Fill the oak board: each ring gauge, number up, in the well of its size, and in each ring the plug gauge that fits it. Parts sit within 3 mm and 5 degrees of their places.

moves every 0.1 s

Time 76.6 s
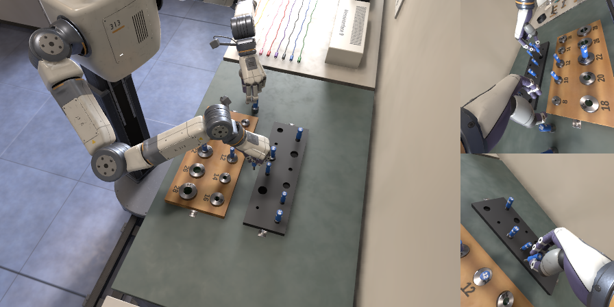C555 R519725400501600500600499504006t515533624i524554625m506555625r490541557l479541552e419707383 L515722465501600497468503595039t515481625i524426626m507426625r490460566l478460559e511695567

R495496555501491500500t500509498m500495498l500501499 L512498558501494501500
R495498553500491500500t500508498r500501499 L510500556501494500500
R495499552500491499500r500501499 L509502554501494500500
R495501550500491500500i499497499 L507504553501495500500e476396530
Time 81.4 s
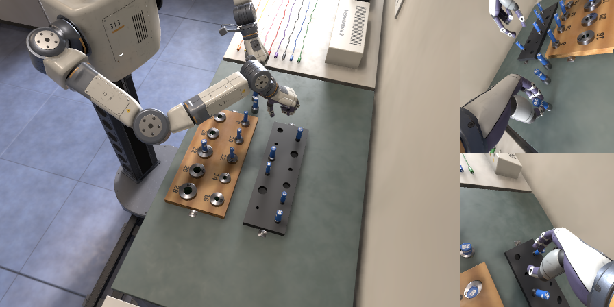C555 R542723444499600499596501527040t515520625i524575625m506574625r490540566l478540559e447690400 L522741511500600500453500588011t515468624i524441625m507442625r490459557l479460552e495643596

R549506481501505499500e526461519
R543510483501504499500e523469527 Lr500498499l500499499
R530514487500503499500e516480525
R515516493500502499500e509491516
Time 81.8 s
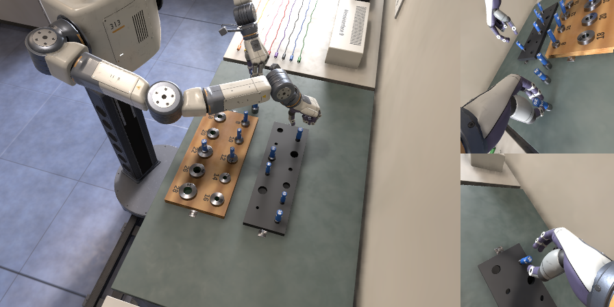C555 R559726437499600500598501521040t515520625i524575625m506574625r490540566l478540559e457677410 L522741511500600500453500588011t515468624i524441625m507442625r490457556l478458551e495643596

R505512497e502498506
hold
hold
hold
R500501501
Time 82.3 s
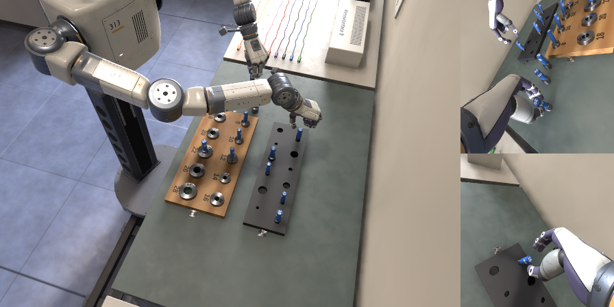C555 R560729436500600500598500520040t515520625i524575625m506574625r490540566l478540559e457676411 L522741511500600500453500588011t515468624i524441625m507442625r490457556l478458550e495643596

hold
R500504500
R500512500e500502502
R500519500t500504500i500496500m500496500e501503504
